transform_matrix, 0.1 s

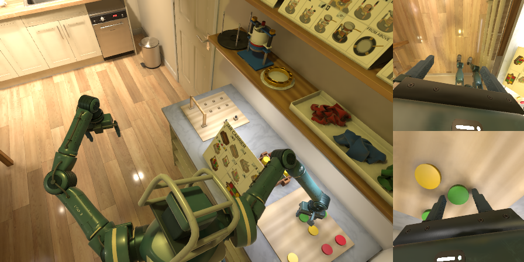R 81 -651 28, 0 0 -100, 51 86 0, 62. L 530 262 418, 0 0 -100, 0 -100 0, 110. Base. Camera -180 13 1274, 60 -15 -79, -23 -97 1
right matrix: -0.859 0.512 -0.002 0.081 0.512 0.859 0.001 -0.651 0.002 0.000 -1.000 0.028; gripper: 0.062
left matrix: 1.000 0.000 0.000 0.530 0.000 -1.000 0.000 0.262 0.000 0.000 -1.000 0.418; gripper: 0.110
base: 0.000 0.000 0.000

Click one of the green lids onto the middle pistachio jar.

right matrix: -0.859 0.512 -0.002 0.082 0.512 0.859 -0.001 -0.652 0.002 -0.002 -1.000 0.023
